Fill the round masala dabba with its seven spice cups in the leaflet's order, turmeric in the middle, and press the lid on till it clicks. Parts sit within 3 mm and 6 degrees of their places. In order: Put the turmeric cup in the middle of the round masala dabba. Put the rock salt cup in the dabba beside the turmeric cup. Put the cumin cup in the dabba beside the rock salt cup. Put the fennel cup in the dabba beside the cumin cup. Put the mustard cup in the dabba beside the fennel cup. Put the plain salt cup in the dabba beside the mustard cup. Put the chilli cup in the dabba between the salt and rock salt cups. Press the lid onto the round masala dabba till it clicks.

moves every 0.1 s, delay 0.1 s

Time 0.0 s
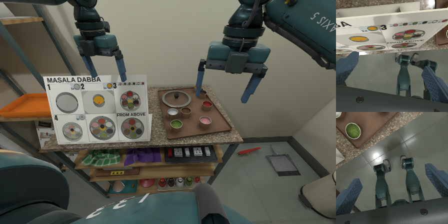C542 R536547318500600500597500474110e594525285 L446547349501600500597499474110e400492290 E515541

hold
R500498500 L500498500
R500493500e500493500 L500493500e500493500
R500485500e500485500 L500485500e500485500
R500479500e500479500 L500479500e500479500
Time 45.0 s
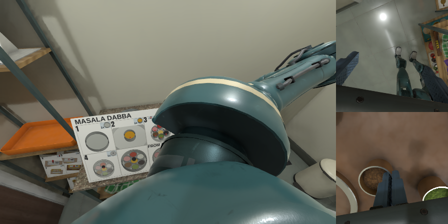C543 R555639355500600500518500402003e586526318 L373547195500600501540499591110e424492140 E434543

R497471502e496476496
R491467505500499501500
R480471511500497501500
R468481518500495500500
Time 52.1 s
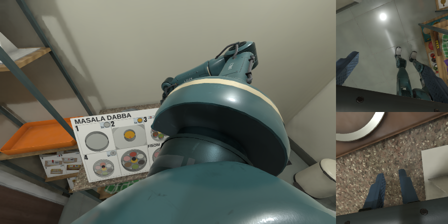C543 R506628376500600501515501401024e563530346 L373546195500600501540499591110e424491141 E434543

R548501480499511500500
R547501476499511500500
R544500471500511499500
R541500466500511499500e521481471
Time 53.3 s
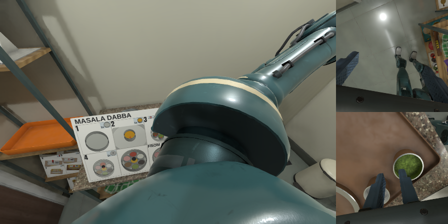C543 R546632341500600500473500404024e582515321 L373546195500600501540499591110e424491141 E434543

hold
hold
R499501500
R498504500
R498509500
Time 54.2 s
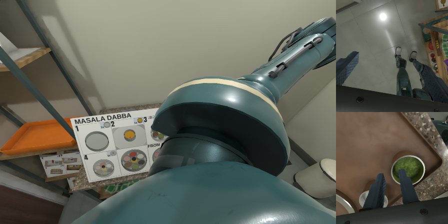C543 R545638341500600500473500404024e581520325 L373547195500600501540499591110e424491141 E434543

R500505500
hold
hold
hold
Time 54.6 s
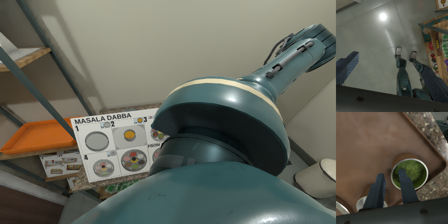C543 R545640341500600500473500404024e581521326 L373547195500600501540499591110e424491141 E434543

R500500500500500500476
hold
hold
hold
hold
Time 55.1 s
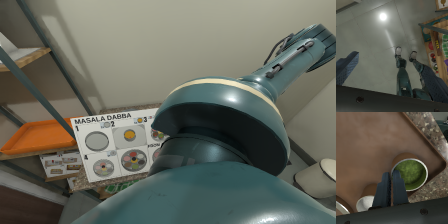C543 R545640341500600500473500404003e581521326 L373547195500600501540499591110e424491141 E434543

hold
R500499500
R500496500
R500489501
R499479504500501500500
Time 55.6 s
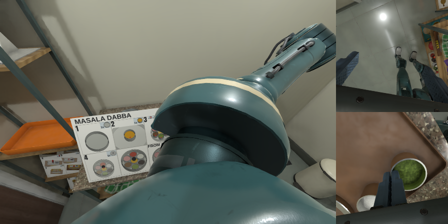C543 R545639341500600500473500404002e581519325 L373547195500600501540499591110e424491141 E434543

R496471513500503500500e502483487
R491467525500506500500
R484471537500509500500
R478481545500511500500
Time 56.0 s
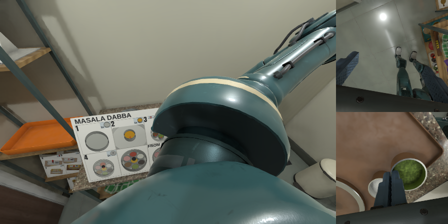C543 R543626349500600500467500405002e580513322 L373546195500600501540499591110e424491141 E434543

R471490546500513500500
R465496544500513500500
R459499539501512500500e482524532
R454500532501512500500
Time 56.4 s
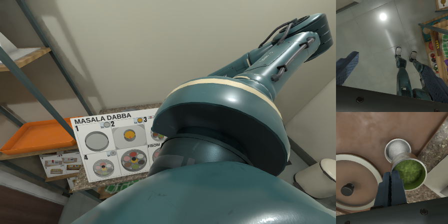C543 R530622368500600499451500413002e574521335 L373546195500600501540499591110e424491141 E434543

R450499526500513500500
R447500519500513500500
R445500513500513500500
R445500508500512500500
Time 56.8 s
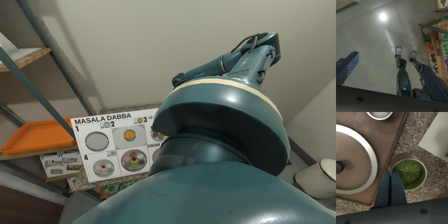C543 R508623378501600500435500424002e561531347 L373547195500600501540499591110e424492141 E434543

R445499503500512500500
R444499499501512501500
R443499495501513501500
R444500492500513500500
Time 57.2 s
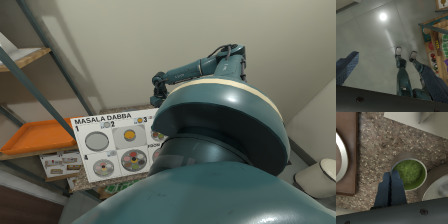C543 R484623379500600500422500437002e547540356 L373547195500600501540499591110e424492141 E434543

R445501490500513500500
R445502488500512500500
R448505487500512500500e456516507
R454509487500511500500
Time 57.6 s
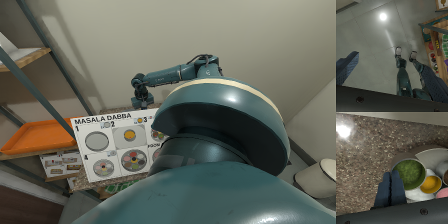C543 R461623374500600500412500453002e528549360 L373547195500600501540499591110e424492141 E434543

R464509490500508501500
R479507493500505501500
R491504497
R497501499
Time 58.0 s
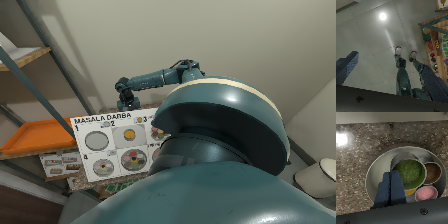C543 R448627370500600500407500463002e519552360 L373546195500600501540499591110e424491141 E434543

hold
hold
hold
Re498493501
